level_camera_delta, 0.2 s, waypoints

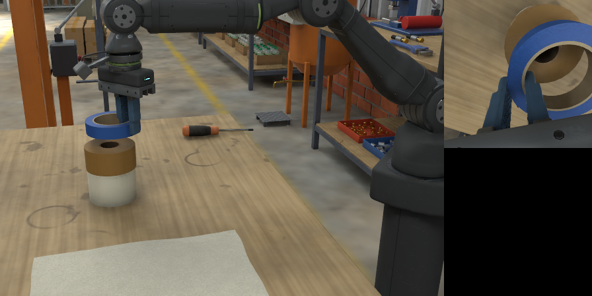R -188 356 1040, 1 100 0, -82 1 57, 18. Camera 515, 0 36 93, 100 0 0

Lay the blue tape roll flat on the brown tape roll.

R493506481500502500482
